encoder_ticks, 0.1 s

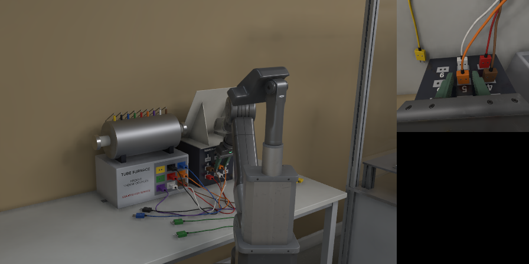R joints -6 43 62 16 52 -36, 732 61 102, 37 26 -89, -58 82 0, 39. Torso joints 330. Base. Camera -1227 217 781, 97 -2 -25, -2 -100 1
1975,2532,2756,2229,2645,1639,39,330,0,0,2048

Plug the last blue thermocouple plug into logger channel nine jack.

1977,2526,2761,2229,2646,1638,39,330,0,0,2048
